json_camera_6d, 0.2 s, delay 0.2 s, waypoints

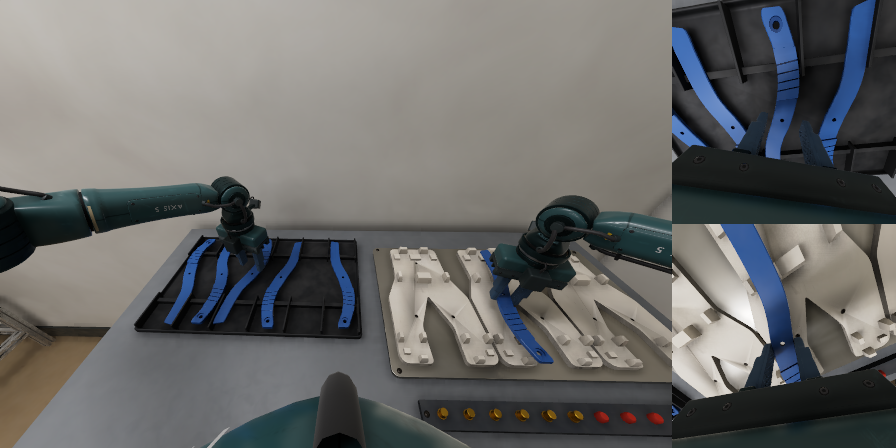R 366 155 485, 0 79 62, 94 21 -26, 29. L -222 103 592, -1 79 61, 93 24 -29, 45. Base. Camera 1363, 0 -79 -62
{"right": {"position": [0.366, 0.155, 0.485], "rotation": [0.333, -0.580, 0.743, 0.943, 0.207, -0.261], "gripper": 0.029}, "left": {"position": [-0.222, 0.103, 0.592], "rotation": [0.375, -0.565, 0.735, 0.927, 0.240, -0.289], "gripper": 0.045}, "base": [0.000, 0.000, 0.000]}

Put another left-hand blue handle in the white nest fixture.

{"right": {"position": [0.366, 0.154, 0.485], "rotation": [0.331, -0.587, 0.739, 0.944, 0.205, -0.260], "gripper": 0.012}, "left": {"position": [-0.222, 0.125, 0.609], "rotation": [0.388, -0.564, 0.729, 0.922, 0.248, -0.299], "gripper": 0.045}, "base": [0.001, 0.000, 0.001]}
